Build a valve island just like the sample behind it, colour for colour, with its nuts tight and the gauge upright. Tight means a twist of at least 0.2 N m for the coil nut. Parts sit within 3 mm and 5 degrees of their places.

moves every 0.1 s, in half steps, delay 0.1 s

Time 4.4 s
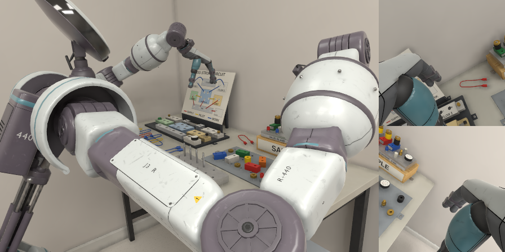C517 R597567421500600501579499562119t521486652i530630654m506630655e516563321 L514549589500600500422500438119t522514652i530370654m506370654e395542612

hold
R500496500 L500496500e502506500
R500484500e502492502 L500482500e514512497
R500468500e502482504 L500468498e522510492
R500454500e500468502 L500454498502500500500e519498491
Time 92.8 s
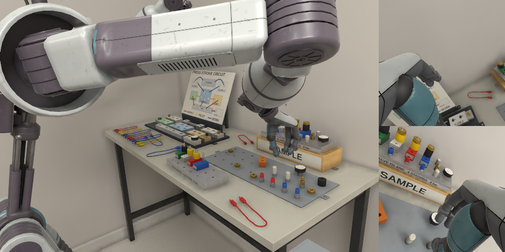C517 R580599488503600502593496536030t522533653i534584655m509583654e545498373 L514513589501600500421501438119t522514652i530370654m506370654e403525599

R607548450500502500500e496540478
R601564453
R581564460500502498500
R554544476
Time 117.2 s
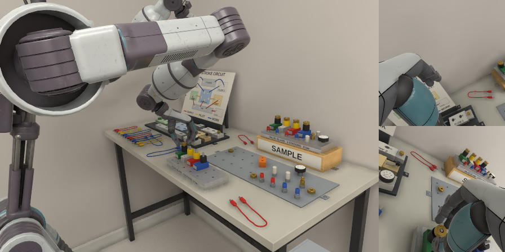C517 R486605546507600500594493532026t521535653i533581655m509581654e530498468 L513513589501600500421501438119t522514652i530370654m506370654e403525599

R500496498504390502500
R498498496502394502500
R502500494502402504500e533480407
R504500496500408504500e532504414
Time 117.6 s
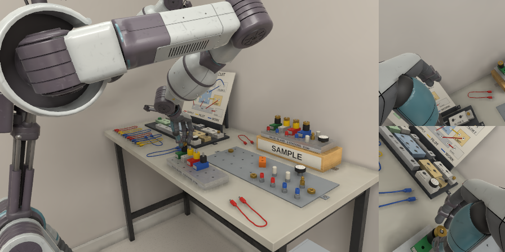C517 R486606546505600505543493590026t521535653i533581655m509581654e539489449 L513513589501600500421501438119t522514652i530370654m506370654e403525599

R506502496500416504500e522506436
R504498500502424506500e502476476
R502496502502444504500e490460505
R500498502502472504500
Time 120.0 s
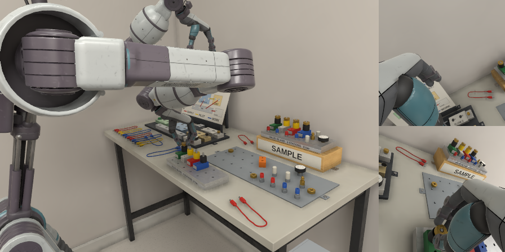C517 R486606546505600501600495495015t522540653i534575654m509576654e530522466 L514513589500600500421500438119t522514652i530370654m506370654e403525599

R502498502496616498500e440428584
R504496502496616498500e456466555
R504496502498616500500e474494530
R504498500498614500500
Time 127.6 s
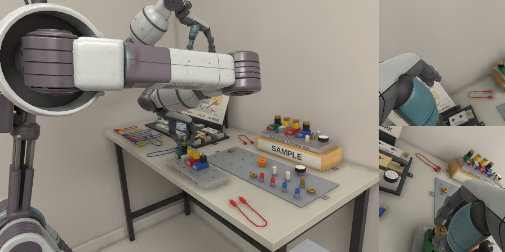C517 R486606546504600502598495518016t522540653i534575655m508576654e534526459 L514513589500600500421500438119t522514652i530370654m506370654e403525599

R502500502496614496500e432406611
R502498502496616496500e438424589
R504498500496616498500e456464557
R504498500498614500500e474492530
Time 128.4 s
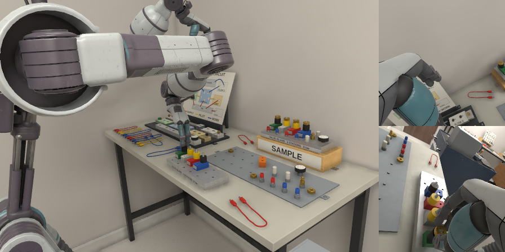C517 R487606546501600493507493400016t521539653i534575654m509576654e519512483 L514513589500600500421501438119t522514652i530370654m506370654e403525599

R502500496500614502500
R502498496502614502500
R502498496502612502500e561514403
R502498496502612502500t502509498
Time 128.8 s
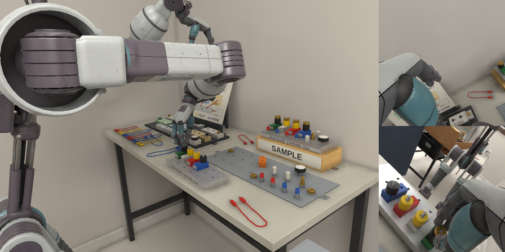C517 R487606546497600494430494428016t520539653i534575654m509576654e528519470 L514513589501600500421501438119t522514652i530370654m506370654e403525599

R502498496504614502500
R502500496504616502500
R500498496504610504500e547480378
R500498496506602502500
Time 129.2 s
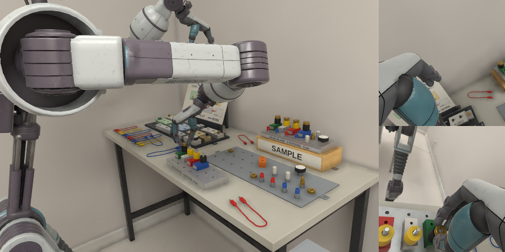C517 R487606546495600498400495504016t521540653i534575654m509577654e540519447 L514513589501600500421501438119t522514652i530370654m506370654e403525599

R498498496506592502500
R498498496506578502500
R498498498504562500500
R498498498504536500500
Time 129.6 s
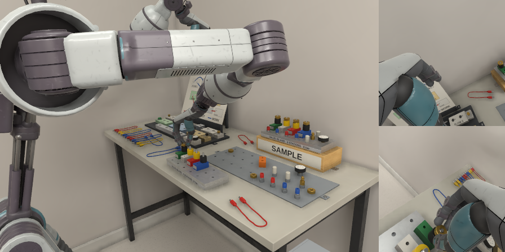C517 R487606545495600503429494570016t521540653i534575655m509577654e545501433 L514513589501600500421501438119t522514652i530370654m506370654e403525599

hold
Rt501507498m499497499
Rt502508498m499496499
Rt501506498i499497499m500497499
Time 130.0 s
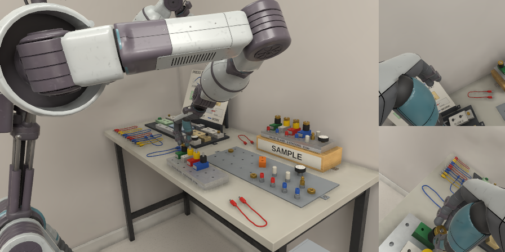C517 R487606545495600505437493577016t521540653i534575655m509577654e545498433 L514513589500600500421501438119t522514652i530370654m506370654e403525599

Rt500502500i500499500m500499500
R500500500500494500500t500499500i500501500m501500500
R500500500500474500500m500501500
R502500500500452500500t500499500i500501500m500502500
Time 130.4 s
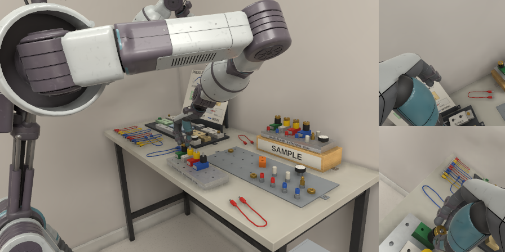C517 R487606545496600505433493574018t521538653i534576655m509577654e546503432 L513513589501600500421501438119t522514652i530370654m506370654e403525599

R502502502500432500500i500501500
R502500504498418500500t500497500i500503500m500503500
R498500504498406500500i500503500m501503500
R498500506498394500500
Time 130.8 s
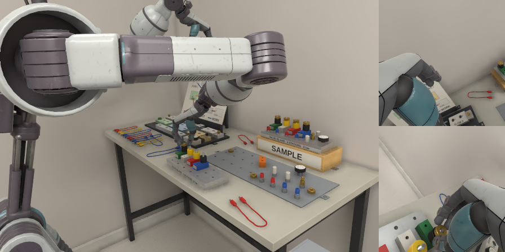C517 R487606545494600503408493539021t521537653i534578655m509580654e545516435 L514513588500600501421501438119t522514652i530370654m506370654e403525599

R498500506498384498500i500502500m500501500
R496500504496382498500m499499500
R496500504496382496500m499499500e433484629
R496500504498382496500
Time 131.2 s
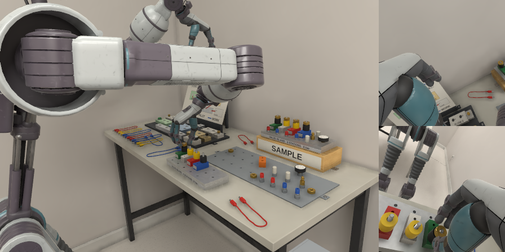C517 R487606546492600498413492451026t521535653i534581655m509581654e532521464 L514513589500600500421501438119t522514652i530370654m506370654e403525599

R496498504498380494500
R496500502498382494500
R496500500498382494500
R498498500500382494500e464450551
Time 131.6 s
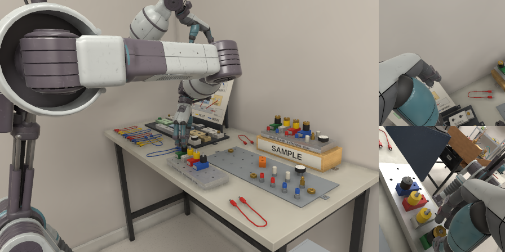C517 R487606546496600495471494404025t521535653i534581655m509581654e523517477 L514513589500600500421500438119t522514652i530370654m506370654e403525599

R498500500500380496500
R500498500500380496500
R498498500500382496500
R498498498502382496500e502428494
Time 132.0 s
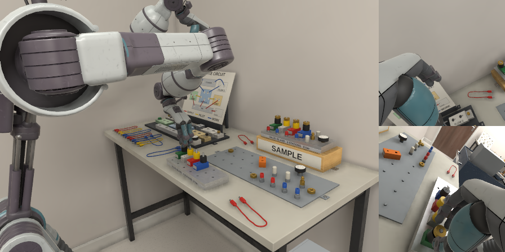C517 R487606546502600494554494416025t521535653i534581655m509581654e518507484 L514513589500600500421501438119t522514652i530370654m506370654e403525599

R500498498502382498500
R500498498502382498500
R500498496502382500500e542454441
R500498496502384500500e556468420
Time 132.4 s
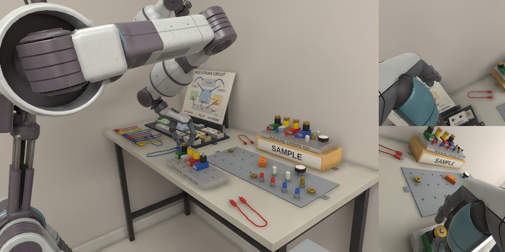C517 R487606546507600498599493486025t521535653i534581655m509581654e520493480 L514513589501600500421501438119t522514652i530370654m506370654e403525599

R502498496504386502500
R502498498504384502500
R500498496502384502500e543448403
R500498496502392504500t501500500
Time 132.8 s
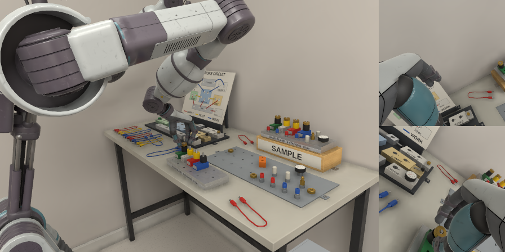C517 R487606546506600503576493565026t521535653i534581655m509581654e531485464 L514513589501600500421501438119t522514652i530370654m506370654e403525599

R502498496502400504500
R502502494500410504500e536502419
R504500496500424504500e533518429
R504498498502454506500
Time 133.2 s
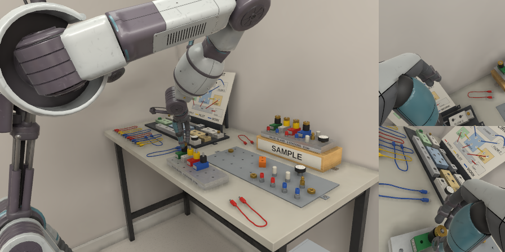C517 R486606546503600506513494599026t521535653i534581655m509581654e537479448 L513513589501600500421501438119t522514652i530370654m506370654e403525599

R502496500502482504500
hold
hold
hold
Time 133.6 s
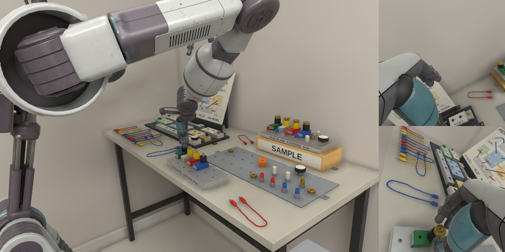C517 R487606545500600507493493600026t522535653i534581655m509581654e539480443 L514513589500600500421501438119t522514652i530370654m506370654e403525599

hold
R500500500t500503500i500496500m500497500e506512494
R500500502500504500500t500504500i500494500m500495500e511524485
R498500502500520500500t500504500e520552474
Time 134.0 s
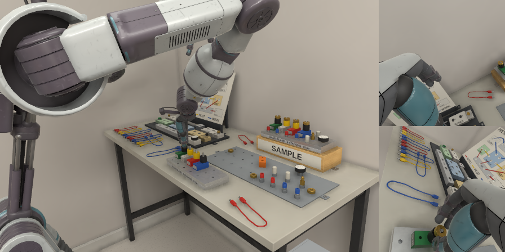C517 R487606546500600507493493600024t522536653i534580655m509580654e540481442 L514513589501600500421501438119t522514652i530370654m506370654e403525599

R498498502502540500500t500501500i500495500m500495500e524578470
R498502498500564500500t500505499i500498499m500499499
R500502500500584500500t501513497i499494498m500495498
R498500502500596498500t502521493i498490496m499491495
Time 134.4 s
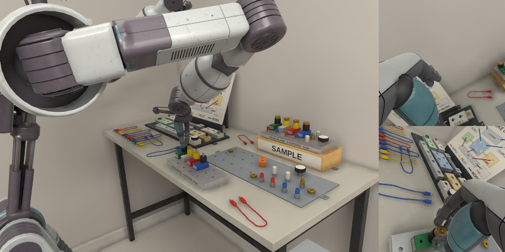C517 R487606546501600506520494598018t521537653i534575655m509576655e543494439 L514513589500600500421501438119t522514652i530370654m506370654e403525599

R496502502500602498500t503522493i498489496m499491496e470562584
R496502504500606496500t503522493i498488496m499490496
R498500504500610496500e446542612
R500502504498614496500
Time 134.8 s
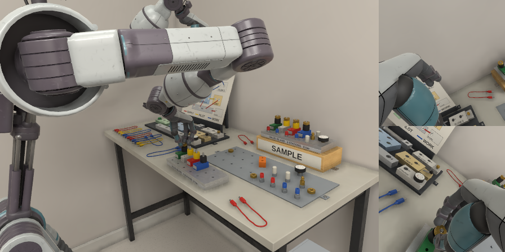C517 R486606546504600504586494551013t520540653i534574654m508574653e536510458 L514513589501600500421501438119t522514652i530370654m506370654e403525599

R500502504498616496500e441552596
R500502502496618496500e435504599
R500502502496618496500e433462597
R502502502496618496500e443462578
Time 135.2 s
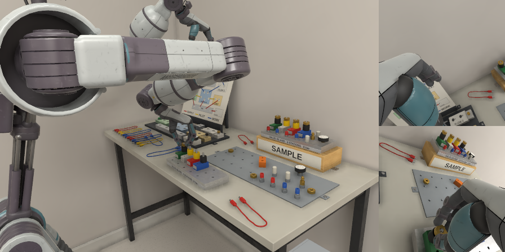C517 R487606546505600500598495480013t520540653i534573654m508573653e527515472 L514513589500600500421500438119t522514652i530370654m506370654e403525599

R502502502498616498500e460490551
R502502502498614500500e472496532
R504500500498614500500e489510513
R502502500498616500500
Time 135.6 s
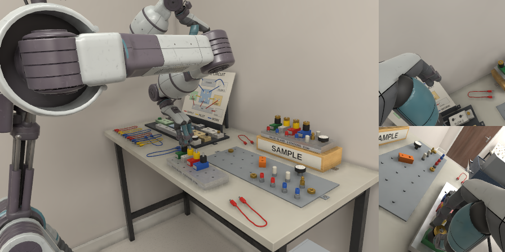C517 R487606546503600495540494409013t520540653i534573654m508574653e518511484 L514513589501600500421501438119t522514652i530370654m506370654e403525599

R502502500498618500500
R504502498500620502500
R502502498500618502500t506522493i497489496e545532433
R502502498500618502500e554536414
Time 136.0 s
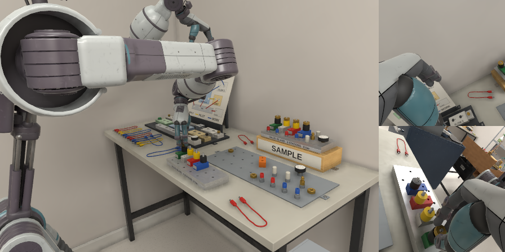C517 R487606546499600494467494406013t518541653i535573654m508574654e523518478 L514513589501600500421501438119t522514652i530370654m506370654e403525599

R502500498500620502500
R500500496502618502500
R502500496502610502500t512521494i497487496m500492497
R502500494502600504500t514521493m500495497
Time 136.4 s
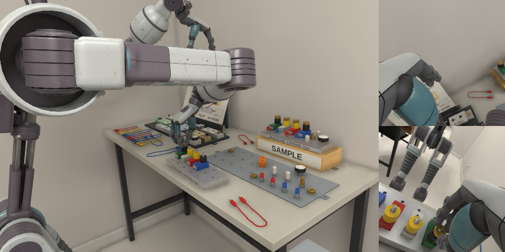C517 R487606547495600497404495472010t514542652i535574654m508571652e537524453 L514513589501600500421501438119t522514652i530370654m506370654e403525599

R502500494502592504500
R500502494502586502500
R498502494504578502500t515521494i496486495
R495500492504572502500
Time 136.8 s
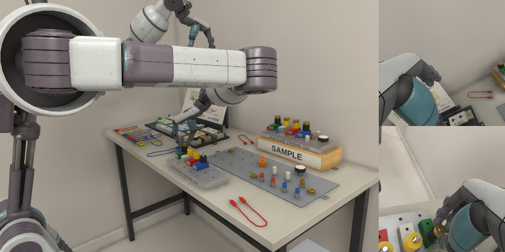C517 R487606546495600500404495529010t514542652i535575655m508571652e543522439 L514513589501600500421501438119t522514652i530370654m506370654e403525599

R496500496504568502500e515430461
R496500498504558502500
R500498500502534502500t504521492m500491497
Rt500521492i498488495
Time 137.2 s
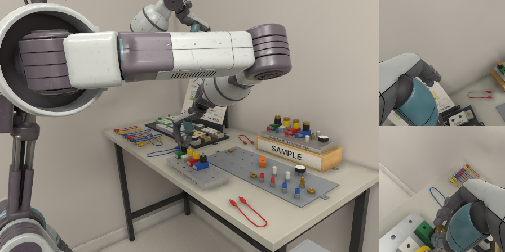C517 R487606545495600504429494570012t527541653i533572654m508575653e546509430 L514513588501600500421501438119t522514652i530370654m506370654e403525599

Rt495517494m500489497
R504498504502500500500t494517494i498491496
Rt495512496i498494497m500493497
Rt499504499i499498500m500498499
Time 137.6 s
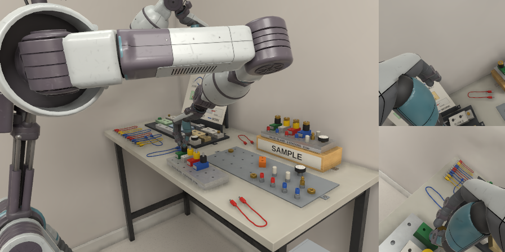C517 R486606545495600505433493573008t531544652i533570654m508575654e546507430 L514513589501600500421501438119t522514652i530370654m506370654e403525599

Rt501500500i501500500m500500499
Rt500500499m500501500
Rt499500499i500500499
Rt499500500i499501500m500501500
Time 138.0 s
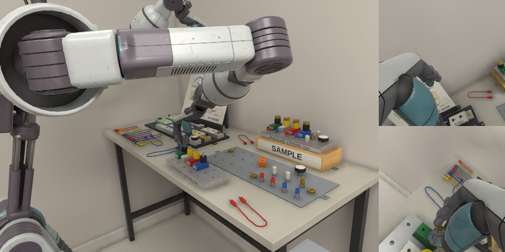C517 R486606546495600505433493574012t532542652i534572654m508576654e546507430 L514513589501600500421501438119t522514652i530370654m506370654e403525599

Rt499498500i499503500m500504500
Rt495494501i499508500m500506500
Rt491493500i500509500m501505500
Rt489493500m501502500
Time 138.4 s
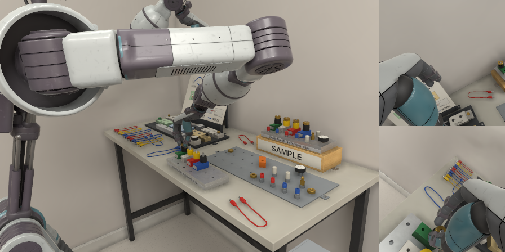C517 R487606546495600505433493574019t531539653i533576654m508580654e546507430 L514513589501600500421501438119t522514652i530370654m506370654e403525599

Rt494497500i501502500
Rt498500501
R500496498m500500501
R500484500t500501500
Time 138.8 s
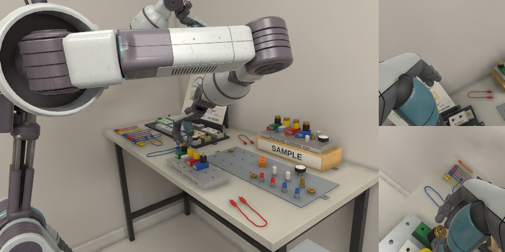C517 R487606546495600505433493573028t522533653i534582654m509582654e546507430 L514513589500600500421501438119t522514652i530370654m506370654e403525599

R502472500500498500500i500500501
R506468502500490500500
R512474505500478498500
R527486510498456498500
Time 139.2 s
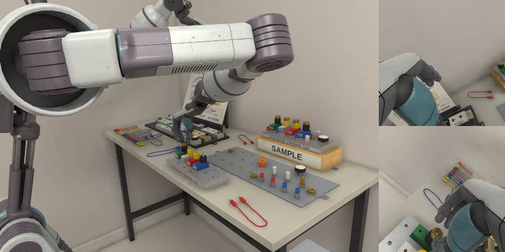C517 R487601546495600505430493571028t522534653i534582655m509582655e547506428 L514513589501600500421501438119t522514652i530370654m506370654e403525599

R537496513498438500500
R545502517498420500500
R554502522498404498500
R558500524498396498500
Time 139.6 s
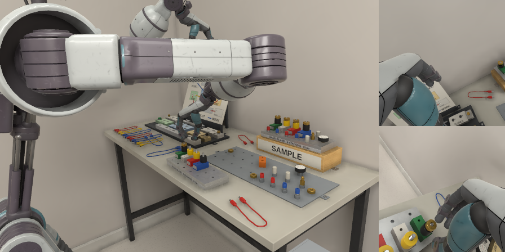C517 R495600548494600503407494536028t522534653i534582655m509582655e545517435 L514513589500600500421501438119t522514652i530370654m506370654e403525599

R558500524498394498500
R558500522496392496500
R558498524496392494500
R558498524498392494500e428476619
